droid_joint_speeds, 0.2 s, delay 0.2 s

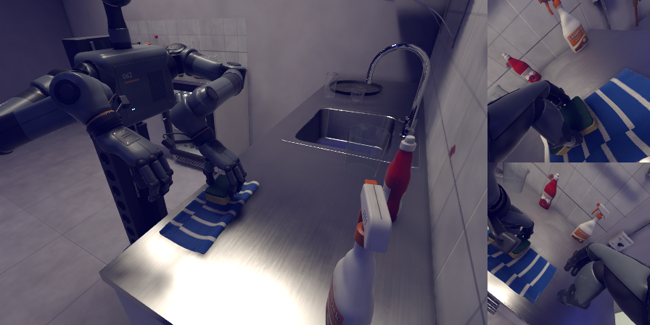R joints -1 75 12 133 65 -76 33, 501 -340 164, 2 0 -100, 99 10 2, 40, tips 16 19 124, 26 75 124, 6 75 124, -15 75 121. L joints 81 14 -67 76 -138 84 -102, 556 -162 59, 2 0 -100, -100 -3 -2, 50, tips 17 -11 124, 26 -77 125, 6 -77 125, -15 -73 122. Torso joints 671. Camera 905 -620 475, -45 74 -51, 86 51 -3

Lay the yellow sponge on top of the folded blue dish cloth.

[0.00, 0.00, 0.01, 0.00, 0.01, 0.00, 0.00, 0.59, 0.000, 0.000, 0.000, 0.000, 0.000, 0.000, 0.000, 0.000, 0.000, 0.000, 0.000, 0.000, 0.01, -0.08, -0.13, -0.12, 0.01, -0.11, 0.07, 0.64, 0.003, 0.006, 0.001, 0.000, -0.008, 0.001, 0.000, 0.000, 0.000, 0.000, 0.000, 0.000, -0.003]
